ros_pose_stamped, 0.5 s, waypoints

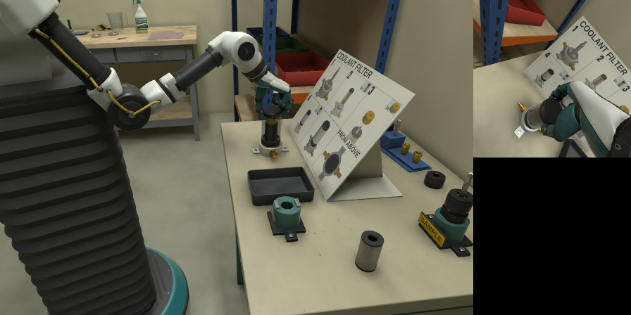R 562 -226 127, 0 -1 -100, 100 -2 0, 50, tips 14 14 124, 23 79 125, 6 79 125, -10 43 56, -22 42 51. Base. Camera 109 -951 491, 36 78 -52, 90 -43 -2
pose: {position: {x: 0.5619, y: -0.2264, z: 0.1267}, orientation: {x: 0.716, y: 0.698, z: -0.003, w: 0.001}}
gripper: {position: 0.0498}
thumb: {thumb_x: 0.0143, thumb_y: 0.0139, thumb_z: 0.1242}
index: {index_x: 0.0235, index_y: 0.0788, index_z: 0.1253}
middle: {middle_x: 0.0059, middle_y: 0.0787, middle_z: 0.1254}
ring: {ring_x: -0.0100, ring_y: 0.0429, ring_z: 0.0555}
little: {little_x: -0.0219, little_y: 0.0415, little_z: 0.0509}
base: {forward: 0.0000, left: 0.0000, turn_left: 0.000}

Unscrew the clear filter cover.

pose: {position: {x: 0.5619, y: -0.2264, z: 0.1267}, orientation: {x: 0.272, y: 0.962, z: -0.001, w: -0.001}}
gripper: {position: 0.0351}
thumb: {thumb_x: 0.0160, thumb_y: 0.0540, thumb_z: 0.1115}
index: {index_x: 0.0217, index_y: 0.0598, index_z: 0.1215}
middle: {middle_x: 0.0056, middle_y: 0.0581, middle_z: 0.1193}
ring: {ring_x: -0.0103, ring_y: 0.0424, ring_z: 0.0557}
little: {little_x: -0.0212, little_y: 0.0407, little_z: 0.0515}
